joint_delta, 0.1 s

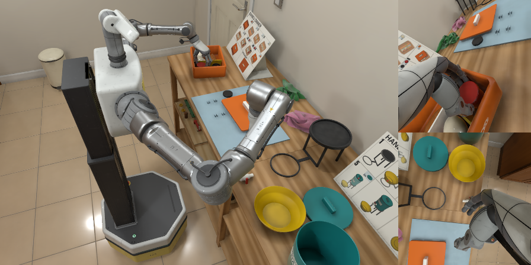R joints 54 83 -33 107 -82 95 -28, 539 -313 1134, 36 64 -68, -23 -64 -73, 68, tips 12 8 134, 26 93 136, 7 93 135, -11 43 71. L joints 9 78 -10 107 95 -58 -29, 543 493 924, 0 0 -100, -71 71 0, 53, tips 12 -12 134, 26 -82 135, 7 -81 135, -11 -46 62. Torso joints 735. Base. Camera 84 -1002 1919, 20 66 -72, 96 -28 0

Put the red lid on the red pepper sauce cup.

R500500500500500500500499t500499500m500499500r500500500 L496500500503492507507485t500492500i500502500m500505499r500500500 B500500500
